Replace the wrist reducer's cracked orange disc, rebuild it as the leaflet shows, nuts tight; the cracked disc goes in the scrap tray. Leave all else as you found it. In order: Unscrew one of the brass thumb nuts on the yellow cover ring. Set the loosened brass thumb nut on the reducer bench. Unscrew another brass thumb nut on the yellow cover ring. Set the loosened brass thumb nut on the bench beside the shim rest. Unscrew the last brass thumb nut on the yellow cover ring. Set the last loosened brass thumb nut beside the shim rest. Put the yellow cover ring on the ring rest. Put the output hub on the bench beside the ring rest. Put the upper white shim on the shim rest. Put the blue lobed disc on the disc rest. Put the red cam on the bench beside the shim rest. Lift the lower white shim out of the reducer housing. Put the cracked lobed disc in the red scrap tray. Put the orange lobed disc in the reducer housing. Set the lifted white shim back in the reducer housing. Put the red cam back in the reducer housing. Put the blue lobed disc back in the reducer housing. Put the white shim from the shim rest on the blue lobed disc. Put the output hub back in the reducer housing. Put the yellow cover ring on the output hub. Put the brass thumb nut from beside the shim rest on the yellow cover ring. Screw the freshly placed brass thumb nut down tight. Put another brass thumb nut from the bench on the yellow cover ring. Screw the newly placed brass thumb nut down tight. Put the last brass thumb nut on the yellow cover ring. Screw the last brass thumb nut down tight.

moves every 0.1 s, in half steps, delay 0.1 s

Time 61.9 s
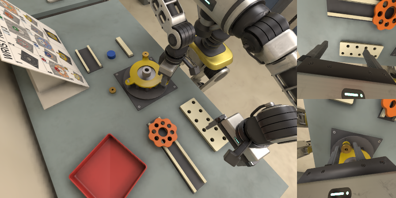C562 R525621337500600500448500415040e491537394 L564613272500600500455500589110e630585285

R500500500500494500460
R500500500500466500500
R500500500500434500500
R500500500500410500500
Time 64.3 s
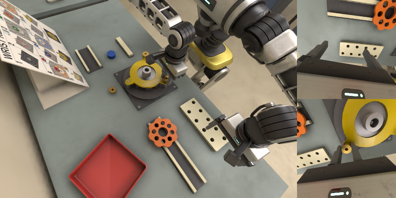C562 R525621337500600500434500575029e483556395 L564613272500600500455500589110e630585285

R500500500500392500500
R500500500500390500500
R500500500500392500500
R500500500500404500500
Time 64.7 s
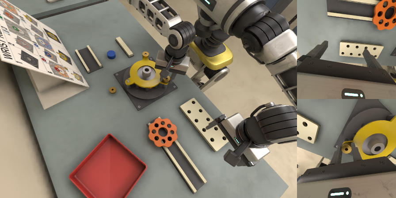C562 R525620337500600500400500502029e483558395 L564613272500600500455500589110e630585285

R500500500500426500511
R500500500500488500500
R500500500500550500500
R500500500500586500500
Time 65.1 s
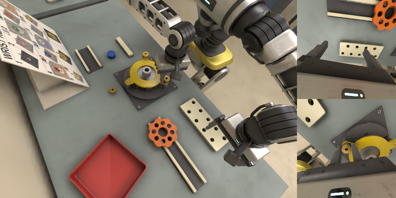C562 R525620337500600500401500490031e483559395 L564613272500600500455500589110e630585285

R500500500500604500500
R500500500500608500500e502484500
R500500500500608500500
R500500500500610500500
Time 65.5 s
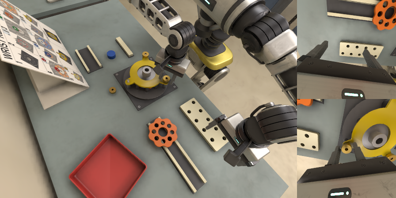C562 R525620337500600500424500565040e484556395 L564613272500600500455500589110e630585285

R500500500500610500500
R500500500500608500500
R500500500498608500500
R500500500498610500500
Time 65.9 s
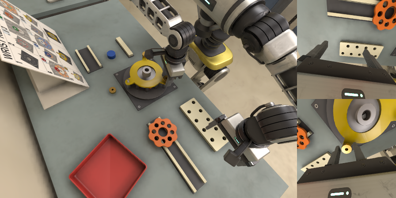C562 R525621337500600500497500600040e484554395 L564613272500600500455500589110e630585285

R500500500500610500500
R500500500500608500500
R502498500500608500500
R500498500500608500500
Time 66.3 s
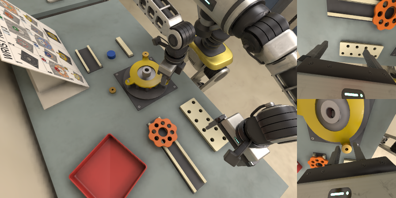C562 R525620337500600500572500569040e484552395 L564613272500600500455500589110e630585285

R500500500500608500500
R500502500500610500500
R500500500500610500500e506480499
R500500500500608500500
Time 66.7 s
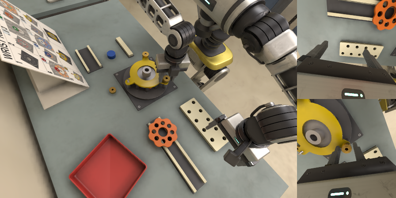C562 R525620337500600500600500493040e485549395 L564613272500600500455500589110e630585285

R500500500500608500500
R500500500500608500500
R500500500500608500500
R500500500500610500500
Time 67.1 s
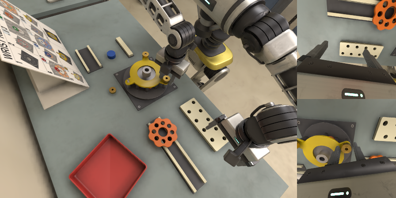C562 R525621337500600500562500422040e487545394 L564613272500600500455500589110e630585285

R500500500500610500500
R500500500500608500500
R500500500500606500500
R502500500500596500500
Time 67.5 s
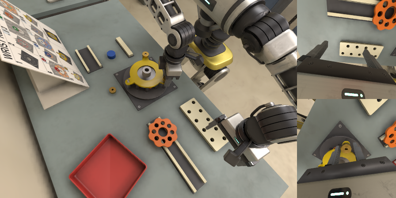C562 R525621337500600500484500401040e489540394 L564613272500600500455500589110e630585285

R500500500500580500500
R500498500500546500500
R500498500500516500500
R500500500
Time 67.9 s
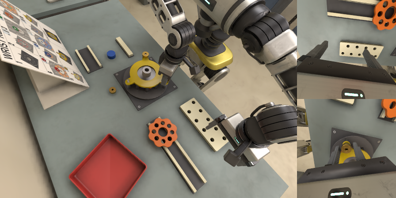C562 R525620337500600500448500415040e491537394 L564613272500600500455500589110e630585285

hold
R500500500500492500460
R500500500500464500500
R500500500500434500500
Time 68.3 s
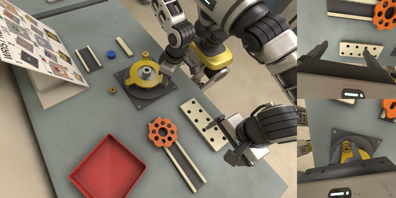C562 R525620337500600500458500409029e490538394 L564613272500600500455500589110e630585285

R500500500500412500500
R500500500500398500500
R500500500500392500500
R500500500500390500500
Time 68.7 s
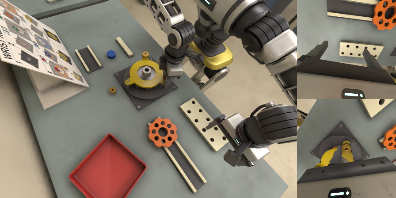C562 R525620337500600500531500405029e488543394 L564613272500600500455500589110e630585285

R500500500500390500500
R500500500500392500500
R500500498500392500500
R500500498500390500500
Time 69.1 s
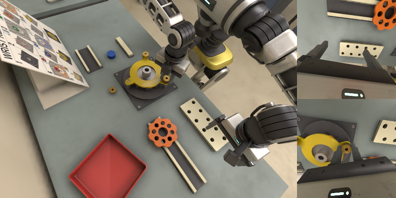C562 R525620337500600500591500459029e486548395 L564613272500600500455500589110e630585285

R500500498500390500500
R500500500500392500500
R500500498500392500500
R500500498500390500500e500504498
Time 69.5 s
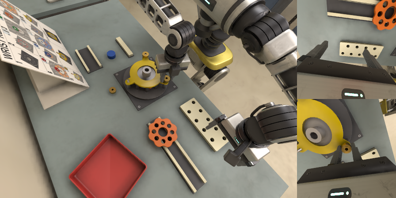C562 R525620337500600500592500540029e485551395 L564613272500600500455500589110e630585285

R500500498500390500500
R500500498500392500500
R500500498500392500500
R500500498500390500500
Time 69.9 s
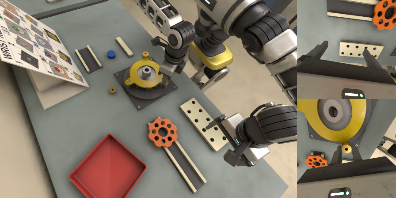C562 R525620337500600500532500595029e484553395 L564613272500600500455500589110e630585285

R500500500500390500500
R500500500500392500500
R500500500500392500500
R500500500500390500500
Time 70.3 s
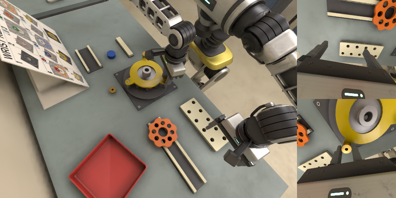C562 R525620337500600500451500587029e484556395 L564613272500600500455500589110e630585285

R500500500500390500500
R500500500500400500500
R500498500500438500500
R500496500500478500500
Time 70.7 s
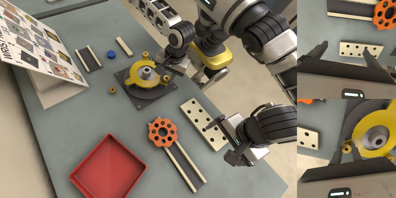C562 R525620337500600500407500537029e483557395 L564613272500600500455500589110e630585285

R500496500
hold
hold
R500482500500504500500
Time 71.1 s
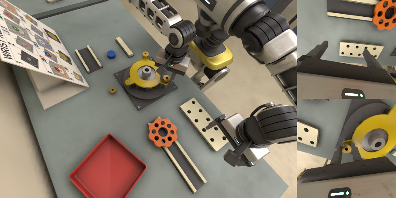C562 R525620337500600500406500535029e483557395 L564613272500600500455500589110e630585285

R499468504500510500500
R491466523500536500500
R480470545500562500500
R468480567500578500500
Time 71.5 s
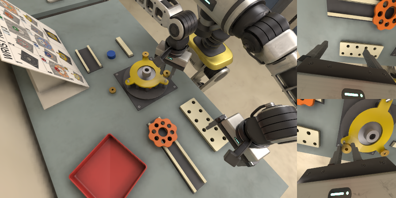C562 R523613342500600499419500559029e480553400 L564613272500600500455500589110e630585285

R462494586502588498500
R460500593502590498500e457480589
R458500595500590500500e464480594
R458500593500590500500e469486600
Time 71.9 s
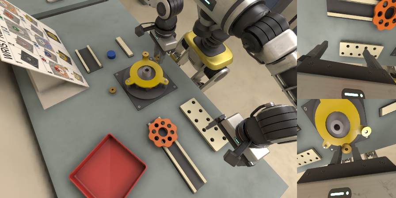C562 R514612362500600499474501597029e471548419 L564613272500600500455500589110e630585285

R460502593502590500500e477486599
R458500593502590500500
R459504591502590498500
R465520580502594498500
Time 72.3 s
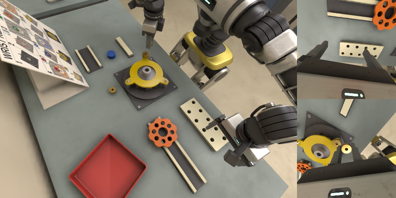C562 R505612382500600500542500591029e467547443 L564613272500600500455500589110e630585285

R473540564502594500500
R483558537500588500500e499524539
R493570515500576500500e497530505
R499566504502552500500
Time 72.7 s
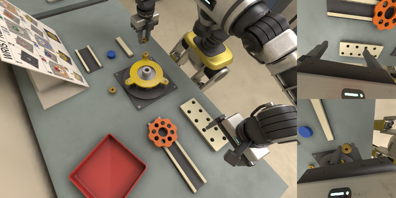C562 R501624392501600500589499546029e467552452 L564613272500600500455500589110e630585285

R500554500500530502500
R500544500
R500540500500504500500
R500534500
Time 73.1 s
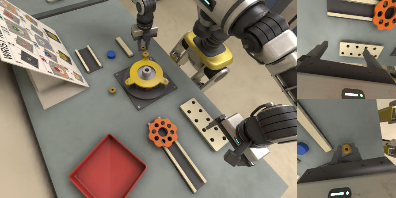C562 R501635392500600500594500533029e466559450 L564613272500600500455500589110e630585285

R500524500
R500510500
R500502500
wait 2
R500500500500498500514
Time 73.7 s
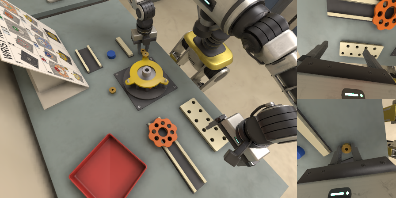C562 R501638392500600500594500533029e465561450 L564613272500600500455500589110e630585285

hold
R500500500500500500500
hold
R500490500
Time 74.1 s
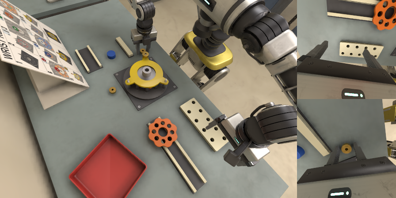C562 R501638392500600500594500534043e465561450 L564613272500600500455500589110e630585285

R500470500
R500460500500512500500
R500462500500532500500e503474507
R498462500500554500500e502474509
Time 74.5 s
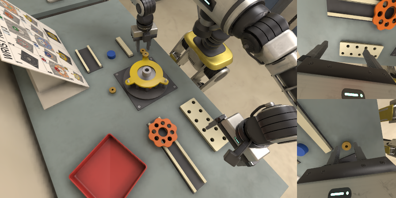C562 R501632392500600500596500527043e466556451 L564613272500600500455500589110e630585285

R500454500500576500500e504474509
R500450498500588500500e507470506
R501450496500592500500
R500456490500592500500
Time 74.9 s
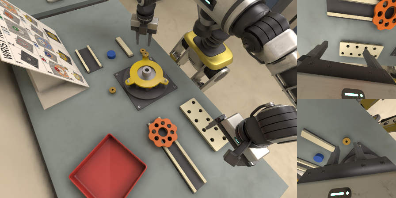C562 R501622391500600500595500469043e467550453 L564613272500600500455500589110e630585285

R502464482500592500500
R504474472500592500500
R504482464500594500500e503476462
R504488458500594500500e504476454
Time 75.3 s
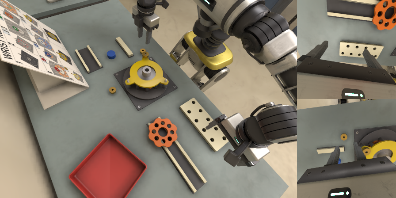C562 R502614387500600500551500414043e468545447 L564613272500600500455500589110e630585285

R505494450500592500500e504482448
R508498448500590500500e504488446
R506500448500588500500e508486446
R506500456498576500500e510486457
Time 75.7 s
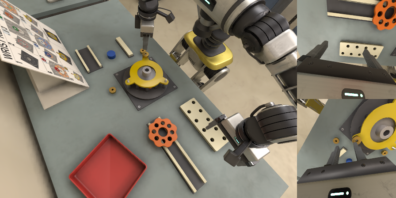C562 R503613376500600500484500401043e469542435 L564613272500600500455500589110e630585285

R505500468498556500500
R502500482500532500500
R500500492500512500500
hold
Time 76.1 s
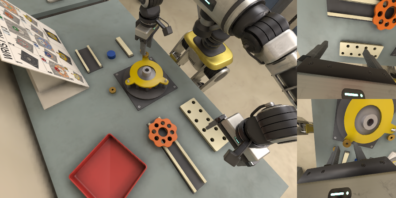C562 R504613370500600500450500413043e470540431 L564613272500600500455500589110e630585285

hold
R500500500500500500500
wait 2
R500514500500502500500
R500528500500504500500
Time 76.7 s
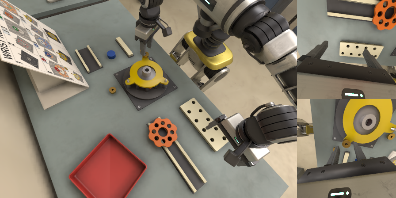C562 R504614369500600500449500414043e470541430 L564613272500600500455500589110e630585285

R500532502
R500528502
R500522500
R500518500
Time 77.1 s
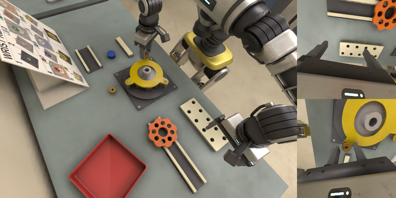C562 R504620370500600500448500415043e469544429 L564613272500600500455500589110e630585285

R500510500
hold
hold
R500500500500500500460
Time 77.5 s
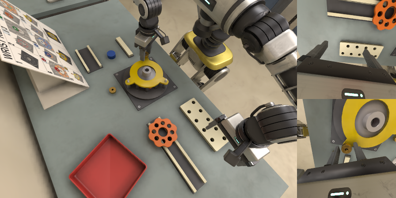C562 R504622370500600500448500415043e469545429 L564613272500600500455500589110e630585285

R500500500500500500460
R500500500500500500471
hold
R500500500500482500500
R500500500500450500500
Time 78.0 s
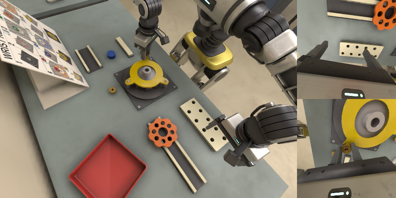C562 R504622370500600500449500414029e469545429 L564613272500600500455500589110e630585285

R500500500500420500500
R500498500500402500500
R500498500500394500500e498506502
R500498500500392500500
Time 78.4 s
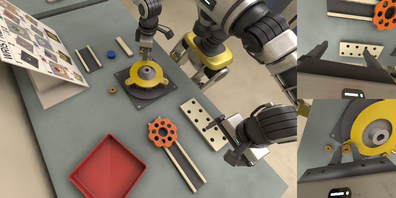C562 R504622370500600500510500401029e468547429 L564613272500600500455500589110e630585285

R500498500500392500500
R500500500500392500500
R500500500500390500500
R500500500500390500500
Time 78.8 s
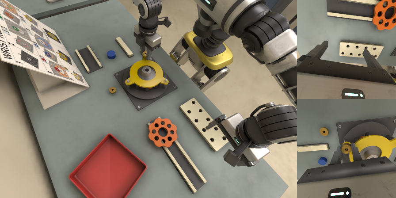C562 R504622370500600500580500441029e468550430 L564613272500600500455500589110e630585285

R500500500500392500500e500502500
R500500500500392500500
R500500500500390500500
R500498500500390500500
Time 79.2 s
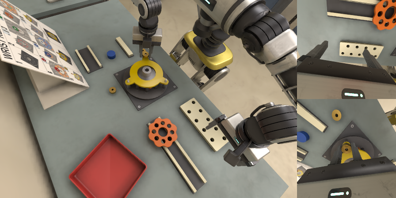C562 R504622370500600500598500520029e467551430 L564613272500600500455500589110e630585285

R500498500500392500500
R500498500500392500500
R500498500500390500500e500502498
R500500500500390500500
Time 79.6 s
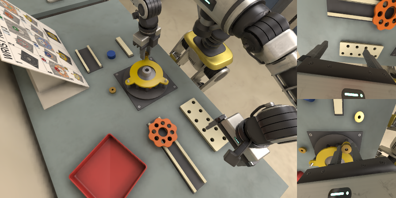C562 R504622370500600500551500586029e467553430 L564613272500600500455500589110e630585285

R500500500500392500500
R500500500500392500500
R500500500500390500500
R500500500500390500500e500500500
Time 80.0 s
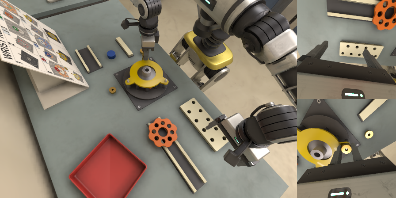C562 R504622370500600500471500596029e467555430 L564613272500600500455500589110e630585285

R500500500500392500500
R500500500500392500500
R500498500500390500500
R500498500500390500500
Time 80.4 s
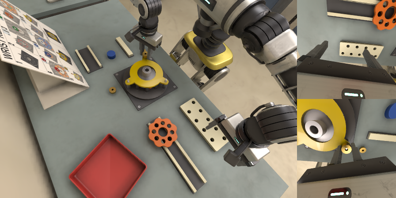C562 R504622370500600500410500543029e467556430 L564613272500600500455500589110e630585285

R500500500500398500500e500500500
R500500500500410500500
R500500500500454500511
R500500500500522500500
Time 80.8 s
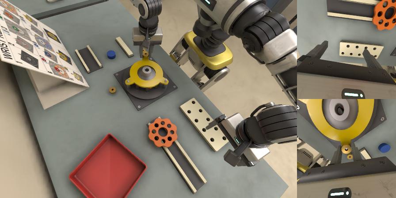C562 R504621370500600500403500474030e467556430 L564613272500600500455500589110e630585285

R500500500500572500500
R500500500500596500500
R500500500500606500500e502488498
R500500500500608500500
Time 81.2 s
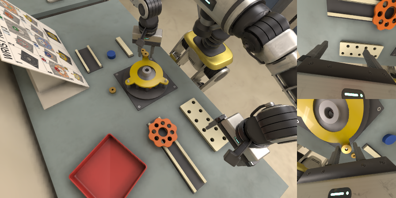C562 R504622370500600500404500529040e467555430 L564613272500600500455500589110e630585285

R500498500500610500500
R500500500500610500500
R500500500500608500500
R500500500500608500500
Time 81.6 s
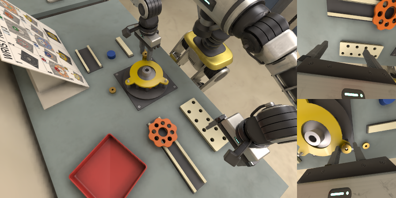C562 R504621370500600500457500590040e467554430 L564613272500600500455500589110e630585285

R500500500500608500500
R500500500500610500500e502488498
R500500500500610500500
R500500500500608502500
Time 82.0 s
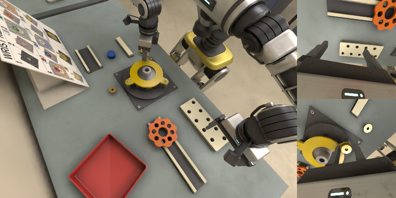C562 R504621369500600500539500592040e467552430 L564613272500600500455500589110e630585285

R500500500500608500500
R502500500500608500500
R500500500500610500500
R500500500500610500500e502486500
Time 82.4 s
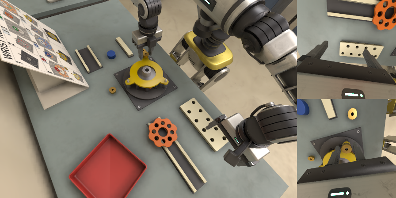C562 R504621370500600501594500534040e467552430 L564613272500600500455500589110e630585285

R500500500500608500500
R500500500500608502500
R500500500500608500500
R500500500500608500500
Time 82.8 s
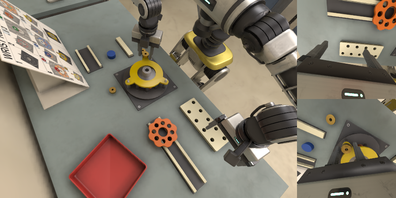C562 R504621370500600500588500453040e468549430 L564613272500600500455500589110e630585285

R500500500500610500500e505484497
R500500500500610500500
R500500500500608500500
R500500500500608500500
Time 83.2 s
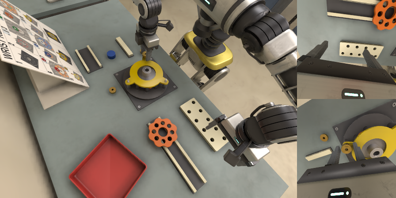C562 R504622370500600500524500403040e469547429 L564613272500600500455500589110e630585285

R500500500500602500500
R500500500500590500500
R500500500500564500500
R500500500500530500500
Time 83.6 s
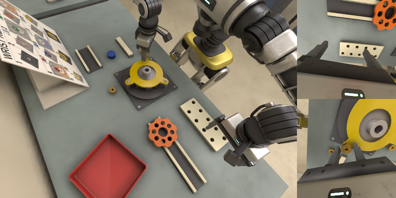C562 R504622370500600500454500411040e469545429 L564613272500600500455500589110e630585285

hold
hold
R500498500500466500460
R500498500500430500500
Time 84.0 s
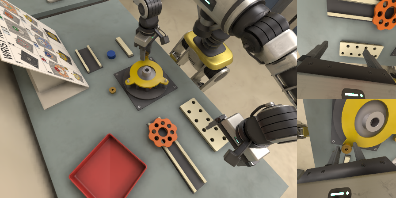C562 R504621370500600500451500413037e469545429 L564613272500600500455500589110e630585285

R500500500500408500500e498506502
R500500500500396500500
R500500500500392500500
R500500500500392500500
